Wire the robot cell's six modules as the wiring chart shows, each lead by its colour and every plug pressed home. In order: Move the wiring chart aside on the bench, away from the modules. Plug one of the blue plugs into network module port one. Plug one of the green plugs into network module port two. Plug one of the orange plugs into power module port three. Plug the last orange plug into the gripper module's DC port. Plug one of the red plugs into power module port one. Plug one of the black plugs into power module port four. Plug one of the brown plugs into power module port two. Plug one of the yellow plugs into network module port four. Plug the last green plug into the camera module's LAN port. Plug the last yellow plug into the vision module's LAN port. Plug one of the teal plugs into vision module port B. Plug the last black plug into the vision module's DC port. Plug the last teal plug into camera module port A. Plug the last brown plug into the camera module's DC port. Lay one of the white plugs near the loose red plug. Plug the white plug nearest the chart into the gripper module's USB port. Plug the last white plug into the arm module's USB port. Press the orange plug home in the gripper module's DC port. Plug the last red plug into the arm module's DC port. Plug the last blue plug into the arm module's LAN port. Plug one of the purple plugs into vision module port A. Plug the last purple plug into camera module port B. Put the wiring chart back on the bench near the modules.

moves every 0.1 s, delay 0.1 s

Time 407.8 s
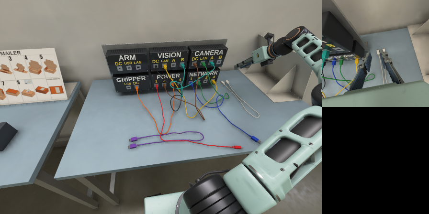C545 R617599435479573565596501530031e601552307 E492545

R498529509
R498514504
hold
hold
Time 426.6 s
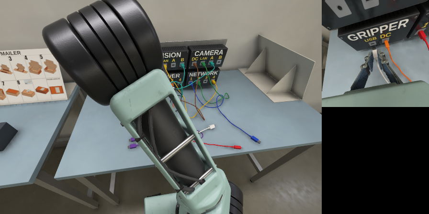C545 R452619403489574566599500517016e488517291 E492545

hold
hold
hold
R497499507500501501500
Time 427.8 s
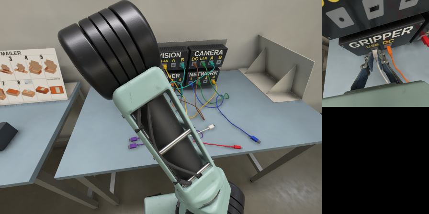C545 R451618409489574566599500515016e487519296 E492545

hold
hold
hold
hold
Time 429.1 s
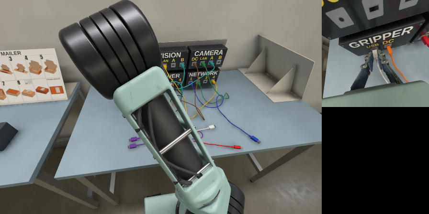C545 R451618409489574566599501516016e487519296 E492545

R498501513
hold
R499500507
R499500503
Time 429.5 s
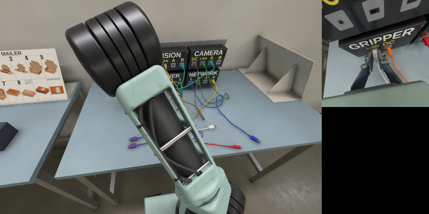C545 R450618411489575566599501515016e488520298 E492545

hold
R499500503
hold
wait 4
R499500502501500500510
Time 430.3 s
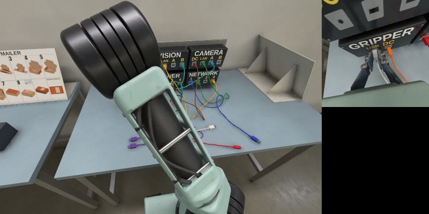C545 R451618410489574567599501515016e487520296 E492545

R499499500501500500512
R500495495500499500500
R502487489
R503471482
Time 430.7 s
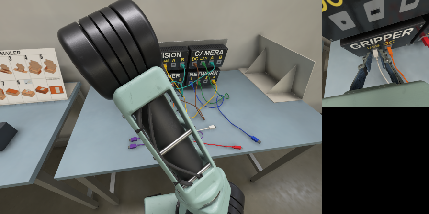C545 R451616409488574567599501516028e488519295 E492545

R503456479
R502445486
R502439495500501500500
R509440498499504500503
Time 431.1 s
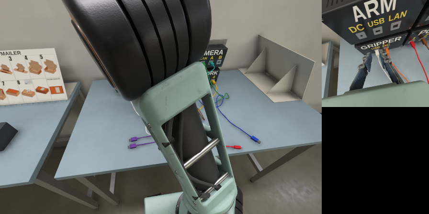C545 R452596402488573567599501516028e497511286 E492545

R519444496499508499503
R538464491499515499500
R554484487498522500500
R562495486498525500500
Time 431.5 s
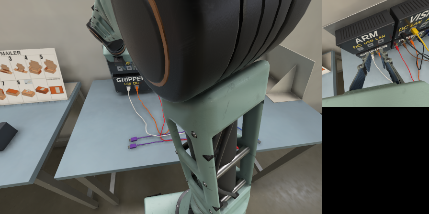C545 R465577399500575567600501499031e508506280 E492545

R563499486498526500500
R565501485498527500500
R564501484497526500500
R565500483497526500500
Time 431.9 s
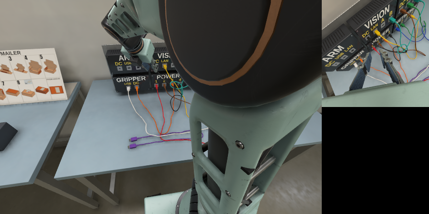C545 R492576393523577560592502462031e516504276 E492545

R565500484498527500500
R565501484498527500500
R563501484497526501500
R564500483498526501500
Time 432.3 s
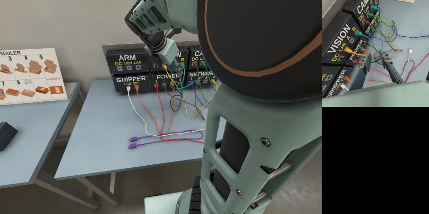C545 R520576386542579544571501429031e522503276 E492545

R562501484499525501500
R563505484498526501500
R558512485498524501500e486503512
R539531490499516501500e481504514
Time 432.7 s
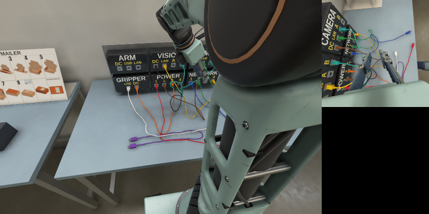C545 R548578380553582523539500408031e522503278 E492545

R520550494500509500500
R508559498
R502558499
R499545499
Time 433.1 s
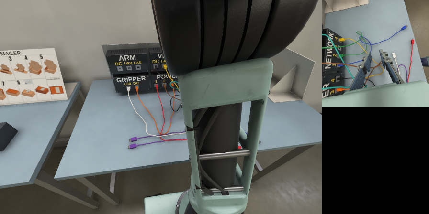C545 R557600377555582515527500404031e512506286 E492545

R499532500
R498516500
R499505500
hold
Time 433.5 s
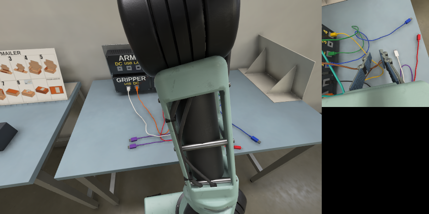C545 R557611377555582516527500404031e506510292 E492545

R500500500
hold
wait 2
B496501500
B484503500
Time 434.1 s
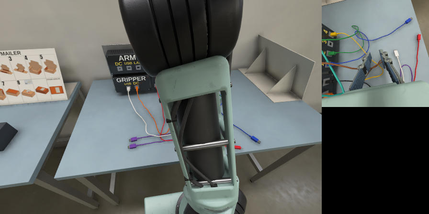C545 R557611377555582516528500404031e506510292 E492545

B468507499
B457510499
B454511499
B459510500
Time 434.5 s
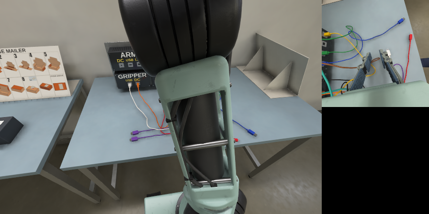C545 R557611377555582516528500404031e506510292 E492545

B472507500
hold
hold
hold
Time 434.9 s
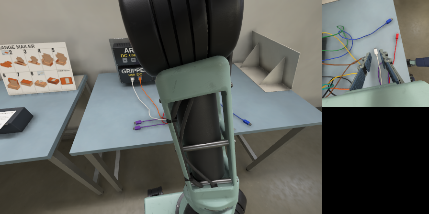C545 R557611377555582516528501404031e506509292 E492545

hold
hold
hold
R506514502
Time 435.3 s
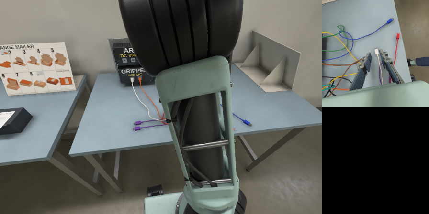C545 R557611377555582516528500404031e506510292 E492545

R512528503
R516535505
R515536504500499500500
R511531502
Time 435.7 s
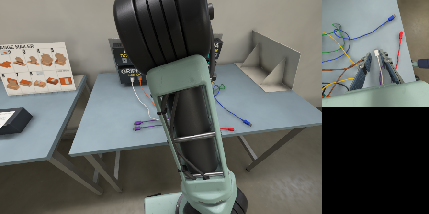C545 R561621379555582516528500404031e502514299 E492545

R505523501
R501518500
R500515500
R500509500
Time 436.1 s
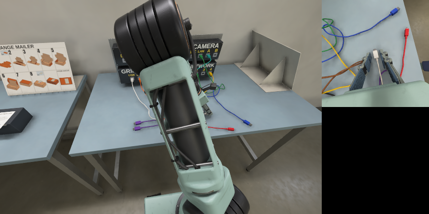C545 R564633380555582516528500404031e499519307 E492545

hold
R500504499499500501497
hold
hold
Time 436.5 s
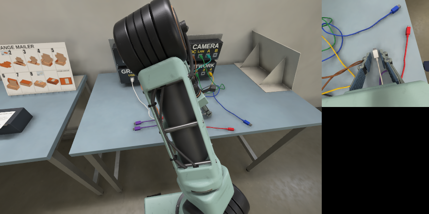C545 R564634380555582517528500404031e499520308 E492545

hold
R500504499499500500500
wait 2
R500503498
R499502497499500500490
R499502497499500500490
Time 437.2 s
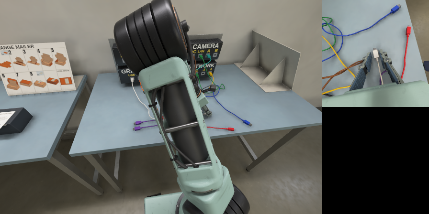C545 R564634380555582517528501404028e499520308 E492545

R499502498499500500490
R500501498499500500479
hold
R501501499
